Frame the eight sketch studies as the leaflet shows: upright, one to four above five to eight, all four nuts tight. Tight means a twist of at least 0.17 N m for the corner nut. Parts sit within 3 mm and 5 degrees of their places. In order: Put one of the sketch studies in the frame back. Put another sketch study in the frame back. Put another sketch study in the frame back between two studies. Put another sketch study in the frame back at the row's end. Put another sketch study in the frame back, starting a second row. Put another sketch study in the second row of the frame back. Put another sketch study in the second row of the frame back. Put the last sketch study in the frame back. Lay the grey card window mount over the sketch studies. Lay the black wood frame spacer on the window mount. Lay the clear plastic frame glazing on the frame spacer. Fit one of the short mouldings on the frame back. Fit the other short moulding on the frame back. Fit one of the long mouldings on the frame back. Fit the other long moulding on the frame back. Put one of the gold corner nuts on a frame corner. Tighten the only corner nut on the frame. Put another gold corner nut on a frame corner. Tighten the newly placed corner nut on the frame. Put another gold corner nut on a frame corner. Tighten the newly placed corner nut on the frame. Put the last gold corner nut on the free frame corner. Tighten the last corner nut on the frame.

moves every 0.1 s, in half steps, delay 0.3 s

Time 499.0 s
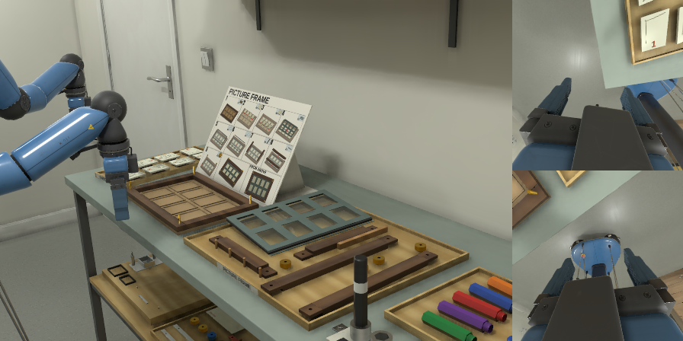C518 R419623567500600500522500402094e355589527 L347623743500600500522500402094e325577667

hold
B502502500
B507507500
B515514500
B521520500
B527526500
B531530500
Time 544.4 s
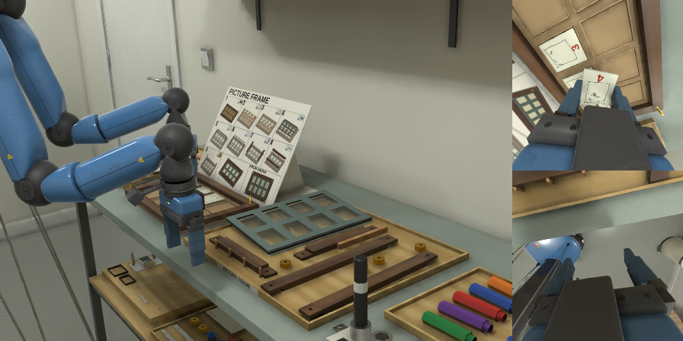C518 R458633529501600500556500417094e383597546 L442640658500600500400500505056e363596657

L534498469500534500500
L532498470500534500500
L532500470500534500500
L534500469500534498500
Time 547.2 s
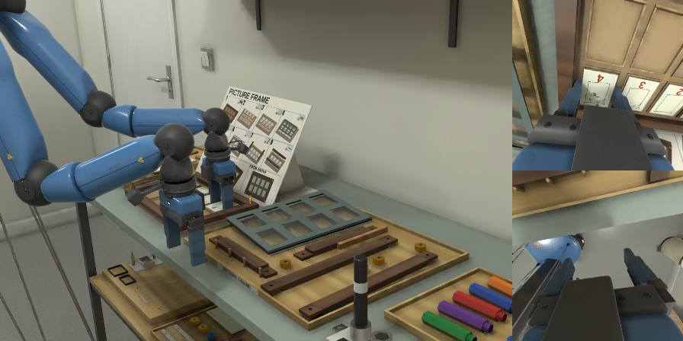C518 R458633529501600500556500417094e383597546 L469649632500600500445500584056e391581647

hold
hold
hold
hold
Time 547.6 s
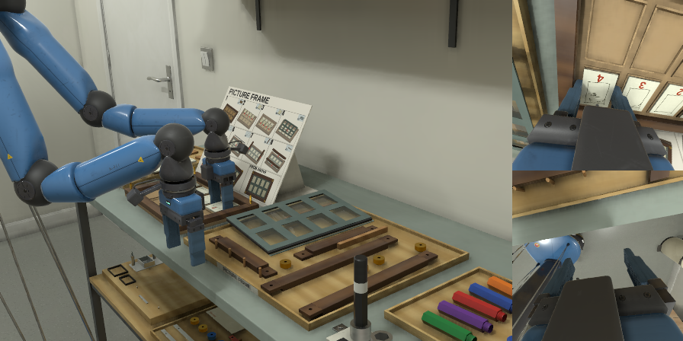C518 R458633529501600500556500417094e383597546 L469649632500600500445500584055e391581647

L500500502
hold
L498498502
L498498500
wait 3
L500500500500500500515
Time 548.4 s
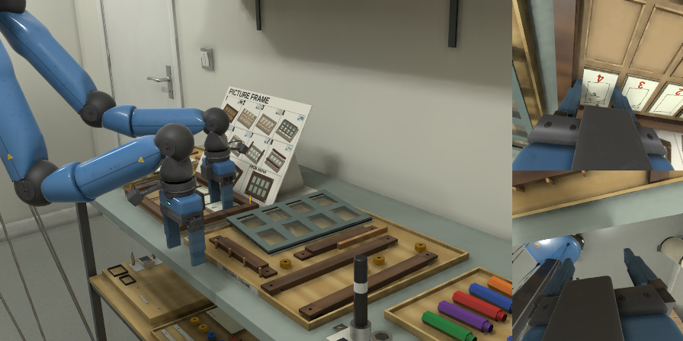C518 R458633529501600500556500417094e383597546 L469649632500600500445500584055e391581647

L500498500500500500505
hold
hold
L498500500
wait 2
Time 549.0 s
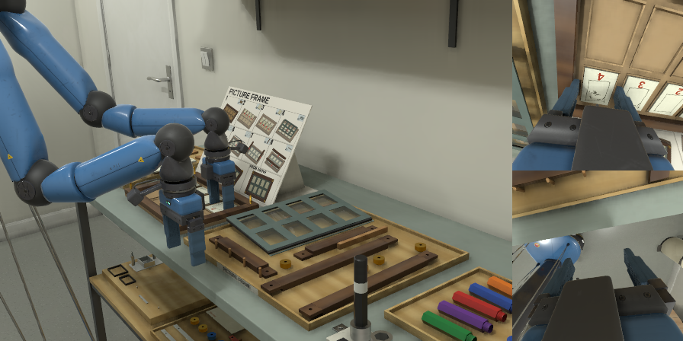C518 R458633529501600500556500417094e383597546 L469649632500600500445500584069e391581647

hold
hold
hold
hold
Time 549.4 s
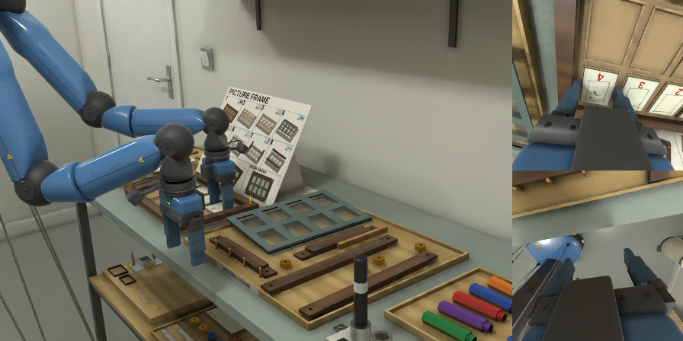C518 R458633528501600500556500417094e383597546 L469649632500600500445500584060e391581647

L500478500
L498458502502498500504
L493452509502490502500
L485458515500482502500
L478476522500474500500
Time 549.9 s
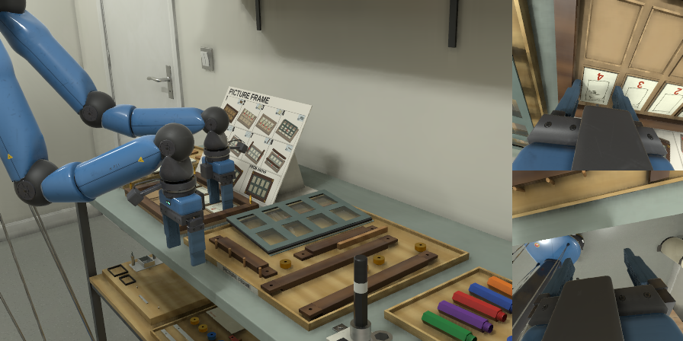C518 R458633529501600500556500417094e383597546 L469647632501600500445501584060e390581647

L470496524500470500500
L468500526500466500500
L468498528500466500500
L470498526500466502500
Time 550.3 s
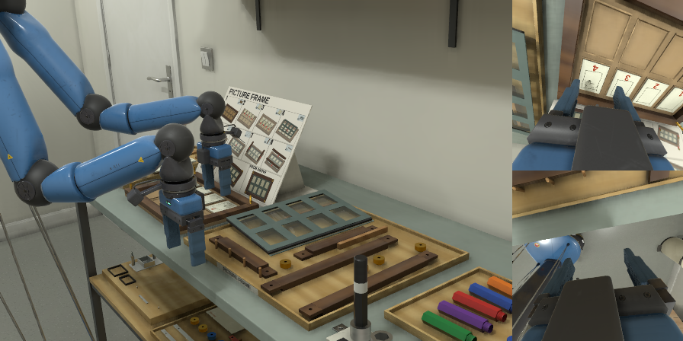C518 R458633528501600500556500417094e383597546 L466639635500600500435500576064e387584648

L470500524500466502500
L470500526500466500500
L468500528500468500500
L468498526500468500500
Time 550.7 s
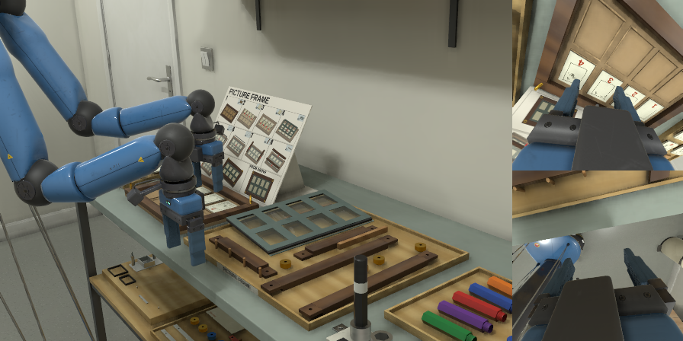C518 R458633529501600500556500417094e383597546 L459638641500600500417500556064e380588651

L468498524500466500500
L470498524500466502500
L472500526500466502500
L472500528500468500500
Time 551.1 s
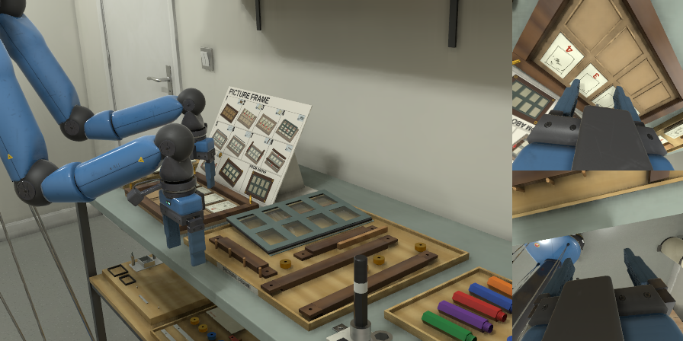C518 R458633529501600500556500417094e383597546 L452638647500600500406500533064e373592654

L472500530500468500500
L472500530500466500500
L472498530500466500500
L474500532500466500500
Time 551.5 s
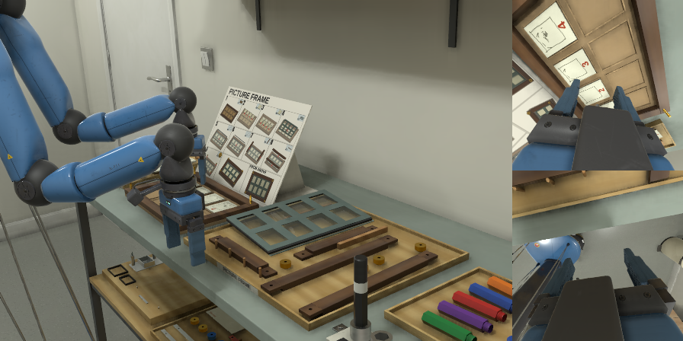C518 R458633529501600500556500417094e383597546 L446638653500600500400500508064e367595656

L480500534502468500500
L481500536502468502500
L480500534500466502500
L478502534500466500500
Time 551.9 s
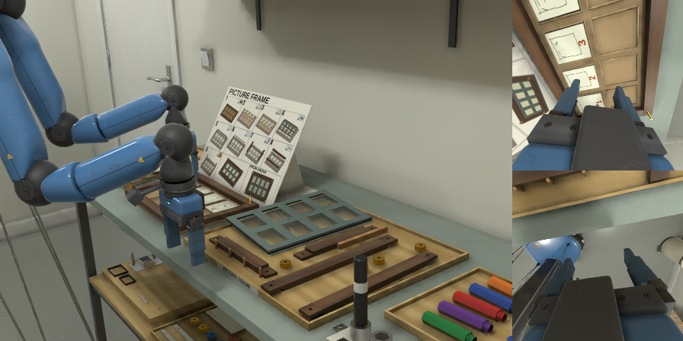C518 R458633529501600500556500417094e383597546 L440638660500600500402500481064e362596658

L477500536500468500500
L476500534500466500500
L480502530500468500500
L487500517500482500500
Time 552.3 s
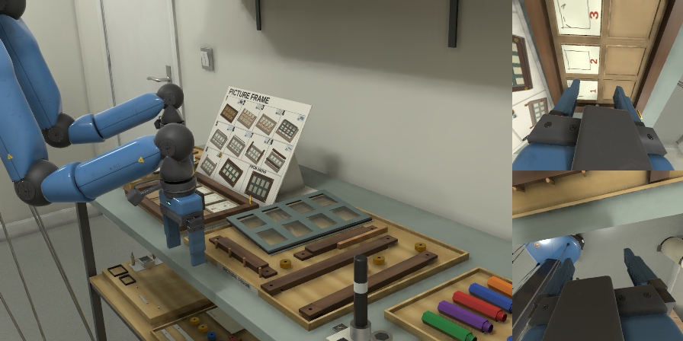C518 R458633529501600500556500417094e383597546 L435638668500600500410500456064e358597660

hold
L500500500
hold
L500500502500498500500
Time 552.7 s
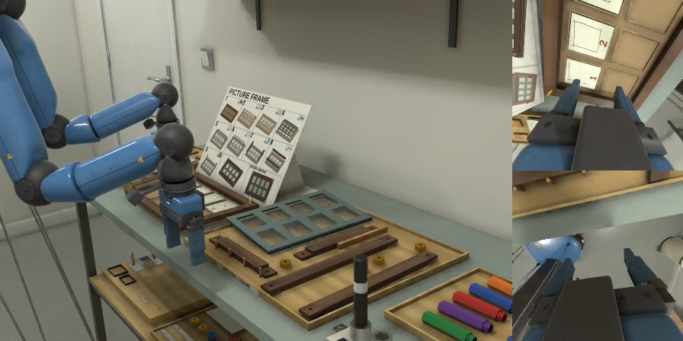C518 R458633529501600500556500417094e383597546 L431638674500600500421500438064e355598661

L491498515500486500500
L482498529500472500500
L478500534500466500500
L480500534500466500500
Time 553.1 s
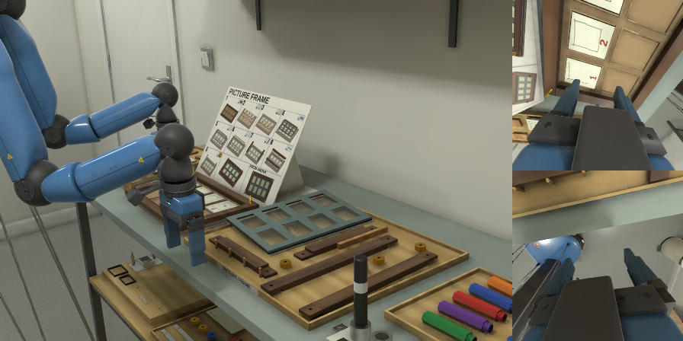C518 R458633529501600500556500417094e383597546 L431638674500600500422500438064e355598661

L480500534502466500500
L480500534502466500500
L480502534500468500500
L480500532500468500500
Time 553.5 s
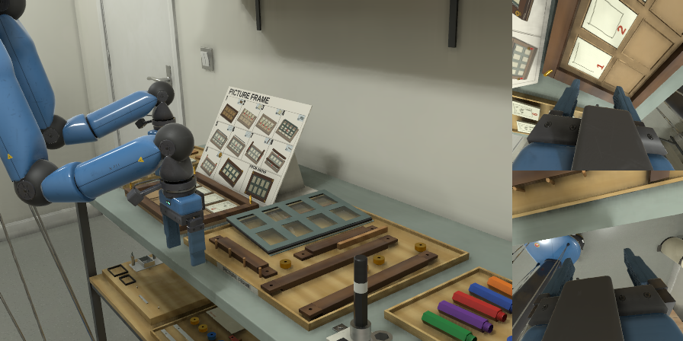C518 R458633529501600500556500417094e383597546 L427638681500600500439500421064e352598662

L478498532500466500500
L476498532500466502500
L478498534500466502500
L481498536500466500500
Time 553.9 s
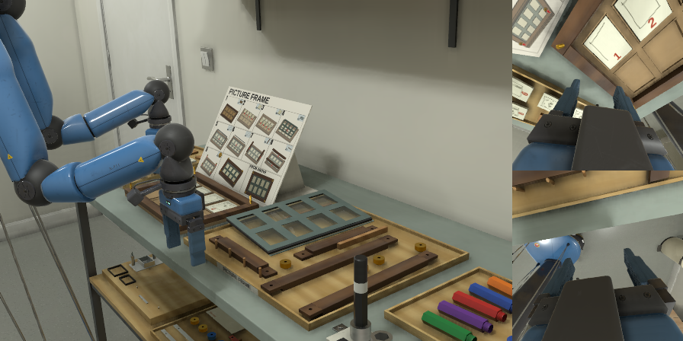C518 R458633529501600500556500417094e383597546 L423639689500600500461500408064e350599662

L481498536500468500500
L483498535500468500500
L485498537502466500500
L487498539502466500500
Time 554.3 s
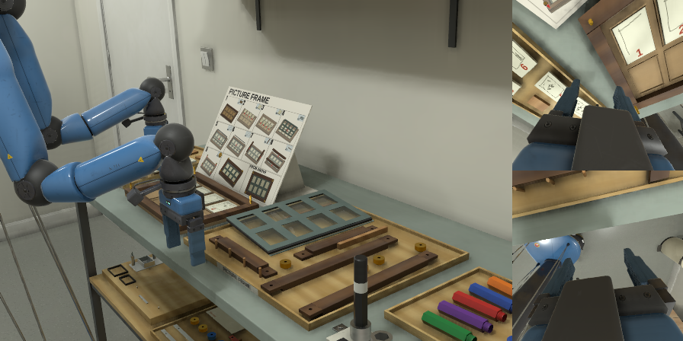C518 R458633529501600500556500417094e383597546 L418638696500600500487500401064e349599663

L489500537500466500500
L491502537500466500500
L491502537500468500500
L489500537500468500500
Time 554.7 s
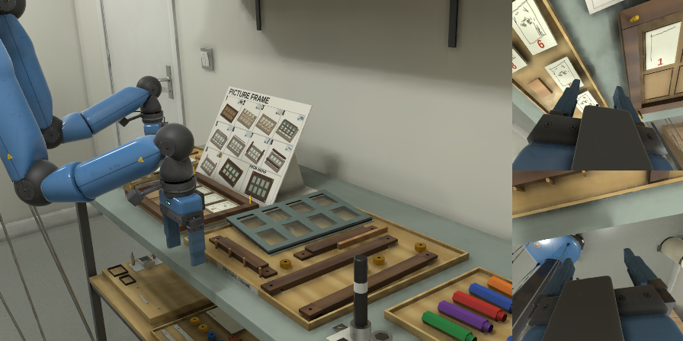C518 R458633529501600500556500417094e383597546 L415638705500600500513500401064e349599665

L489500537500466500500
L489504537502466500500
L489510535502468502500
L490516531500472502500
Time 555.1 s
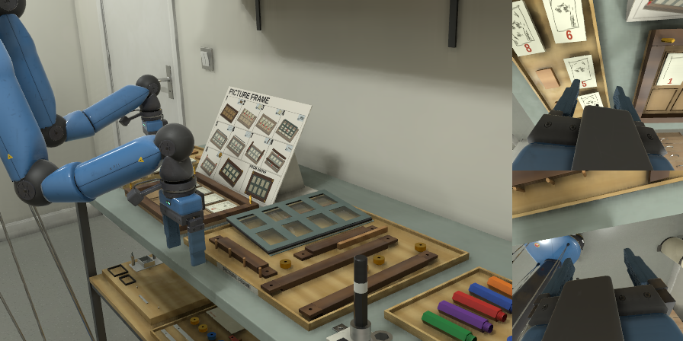C518 R458633529501600500556500417094e383597546 L413638713500600500538499407064e350598667

L494524521500484500500
L496530506
L496522500
hold
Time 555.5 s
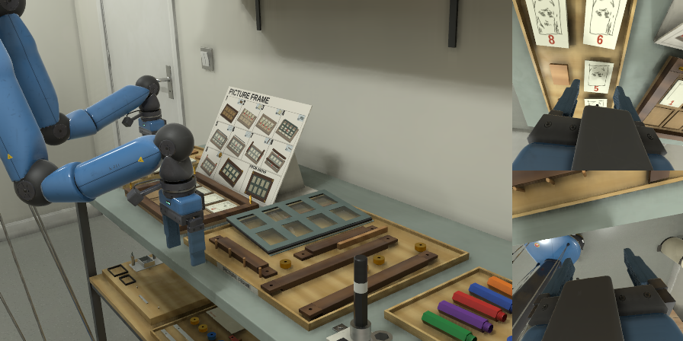C518 R458633529501600500556500417094e383597546 L411641721500600500559500419064e351598670

hold
hold
L502502500500498500500
L504506500
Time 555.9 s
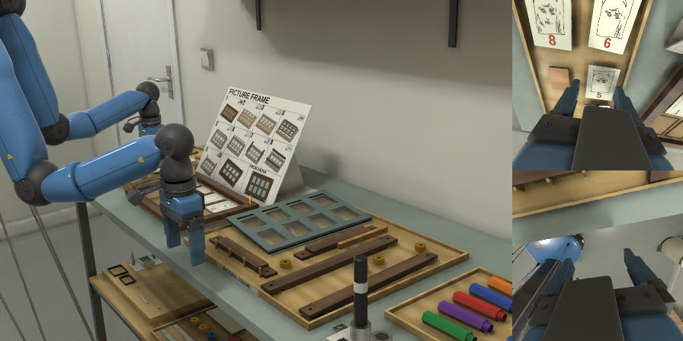C518 R458633529501600500556500417094e383597546 L410645722500600500561500421064e351598670

L504508502500498500500
L504512502
L504512502500498500500
L502512502500498500500
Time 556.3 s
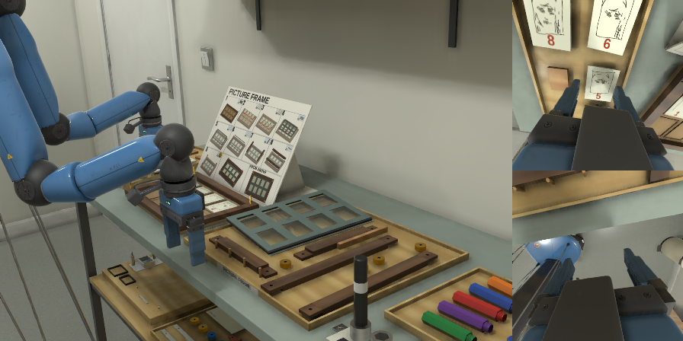C518 R458633529501600500556500417094e383597546 L410646722500600500562500421064e351598670

L502510500500498500500
L502508500
hold
hold
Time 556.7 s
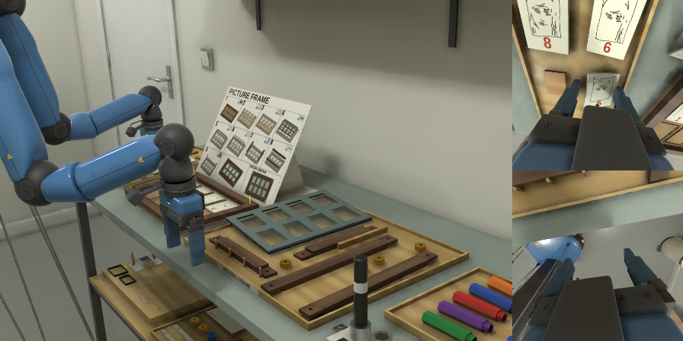C518 R458633529501600500556500417094e383597546 L411649722500600500563500422065e351598670

L498500498500500500486
hold
L500500500
hold
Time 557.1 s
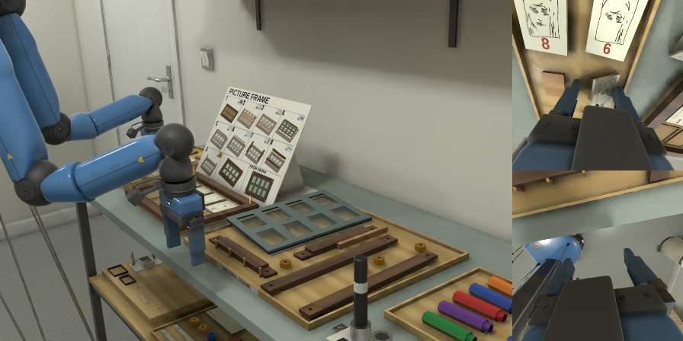C518 R458633529501600500556500417094e383597546 L411649722500600500563500422065e351598670

hold
hold
hold
hold
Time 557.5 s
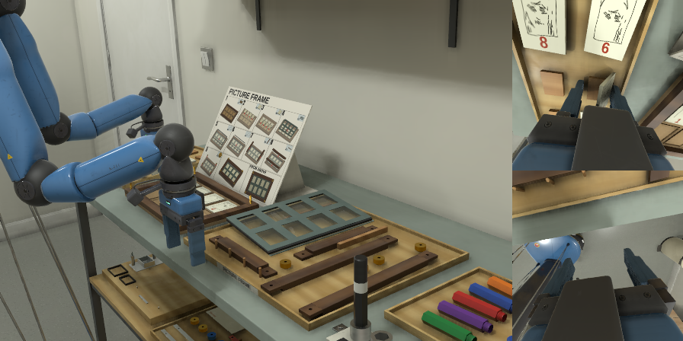C518 R458633528501600500556500417094e383597546 L412649722500600500563500422051e351598670

L498498500500500500511
L500494500500500500517
L500492502
L502492502502500500522
L502492500
L500492500
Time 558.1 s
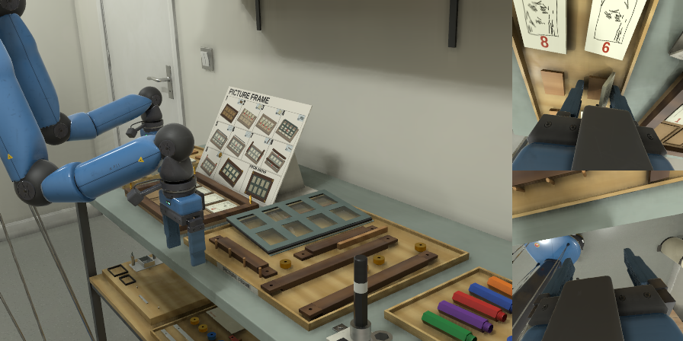C518 R458633529501600500556500417094e383597546 L411649722500600500563500422051e351598670

L500494500
L500494500
L498492500
L498492498
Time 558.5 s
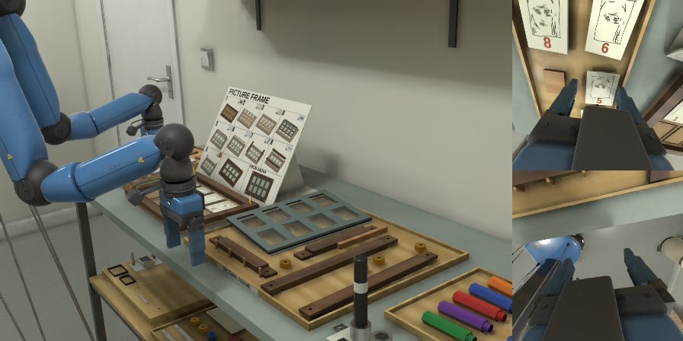C518 R458633529501600500556500417094e383597546 L412647722500600500563501422073e352598670

L498494498
L500494500
hold
hold
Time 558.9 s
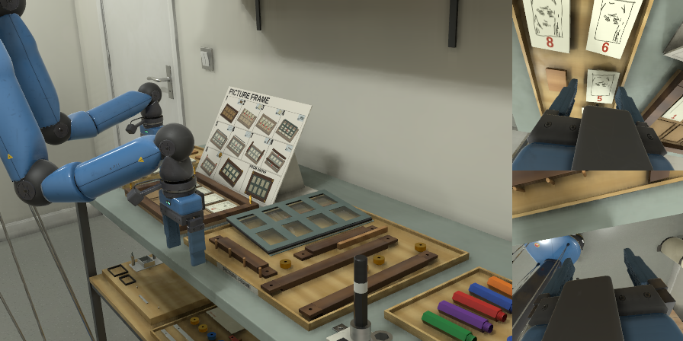C518 R458633529501600500556500417094e383597546 L411646722500600500563501422073e352598670

hold
L500500498500496500492
L502500494500494500500
L505502492500490500500
L506506494500490500500
